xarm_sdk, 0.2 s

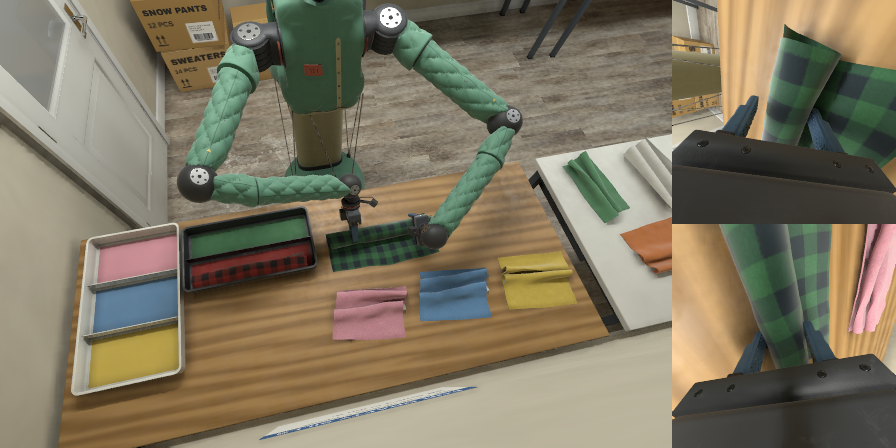R 678 5 37, 54 0 -84, 84 0 54, 53. L 688 240 38, -59 -1 -81, 81 1 -59, 69. Base. Camera 1195 -181 1272, -42 9 -90, 20 98 1
right.set_servo_cartesian([678.4, 4.7, 36.6, 147.3, 0.1, 89.8])
right.set_gripper_position(406)
left.set_servo_cartesian([687.9, 240.1, 37.5, -143.6, 0.0, 90.5])
left.set_gripper_position(533)
base.move(0.0, 0.0, 0.0)

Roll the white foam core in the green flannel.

right.set_servo_cartesian([682.7, 4.5, 35.7, 154.9, 0.2, 90.4])
right.set_gripper_position(375)
left.set_servo_cartesian([690.1, 240.8, 38.3, -150.4, 0.2, 90.5])
left.set_gripper_position(540)
